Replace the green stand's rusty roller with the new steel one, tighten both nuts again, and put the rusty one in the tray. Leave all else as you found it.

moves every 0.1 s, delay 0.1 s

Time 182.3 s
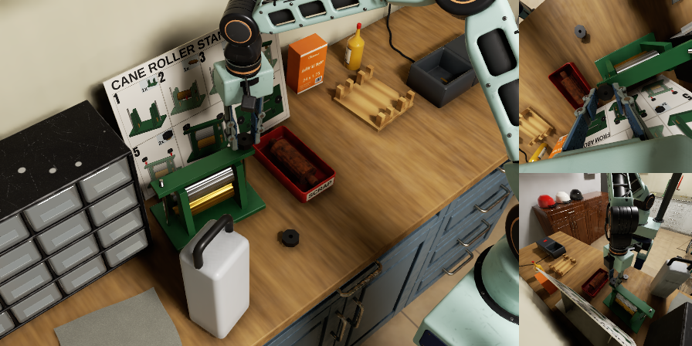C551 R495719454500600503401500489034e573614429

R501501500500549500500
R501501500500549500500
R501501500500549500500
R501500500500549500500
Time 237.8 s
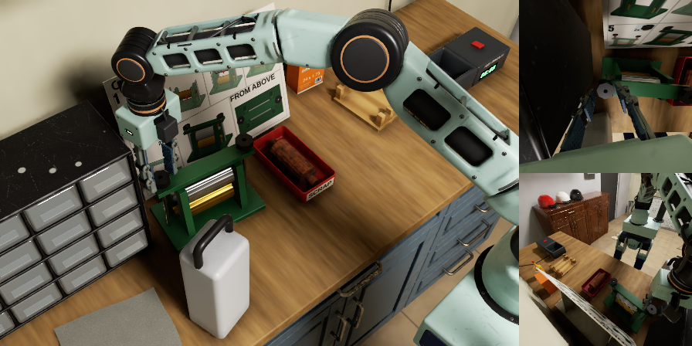C551 R458718426503600498546501589044e539624406

R500501500500451500500e503506511
R500500500500451500500
R500500500500452500500
R500500499500452500500
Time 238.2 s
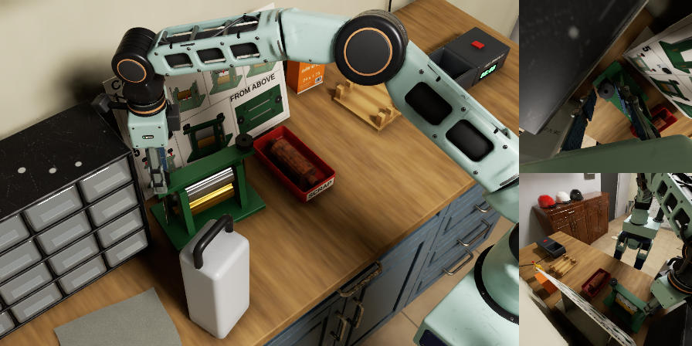C551 R458718427503600501466501594044e540626410

R499500500500451500500
R500500500500451500500
R500500500500452500500
R500500500500452500500
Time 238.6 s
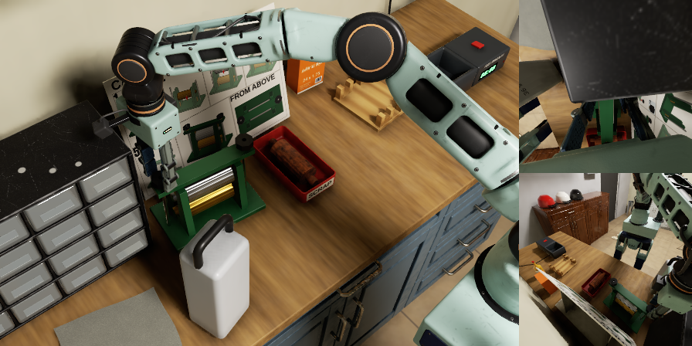C551 R457718429502600503416500555044e541628413

R500501500500451500500e503507509
R500501500500451500500
R500500501500451500500
R500500500500451500500
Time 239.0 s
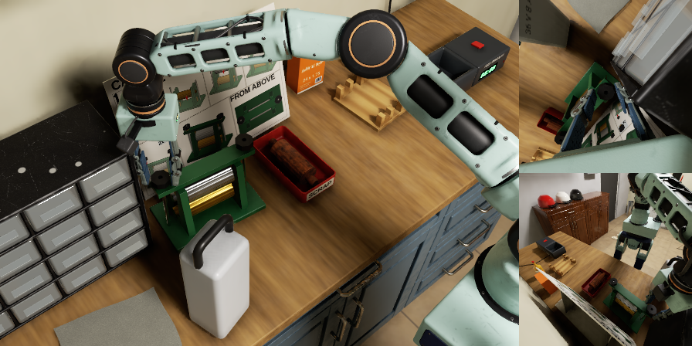C551 R456718429500600503403501475044e542631416

R500500500500452500500
R500501500500457500500
R500501500500466500500
R500500499500479500500
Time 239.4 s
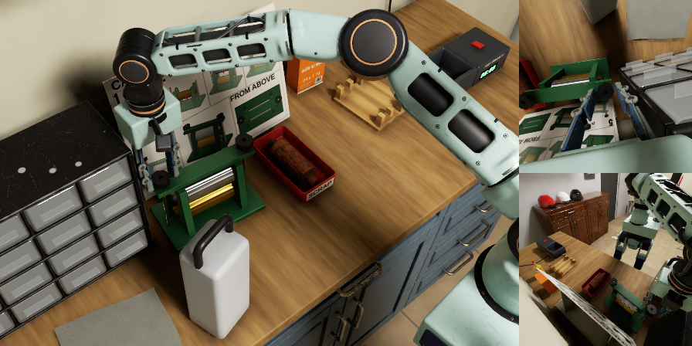C551 R454718428498600503436501423044e542633418

R500499500500491500500
R500500500
hold
hold
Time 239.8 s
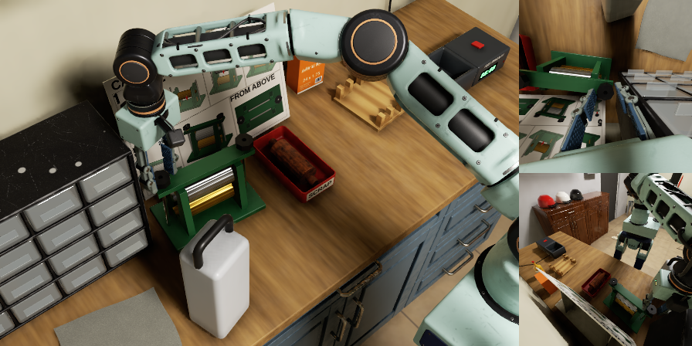C551 R454718428498600502443501418044e542633418

hold
R500500500500500500460
R500500500500500500460
R500500500500500500460
R500500500500500500463
hold
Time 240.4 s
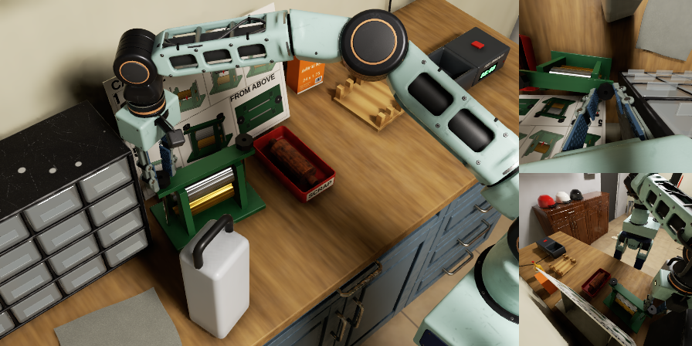C551 R454718428498600502443501418034e542633418

hold
hold
hold
R500500499500510500500
R500500500500522500500e501500500
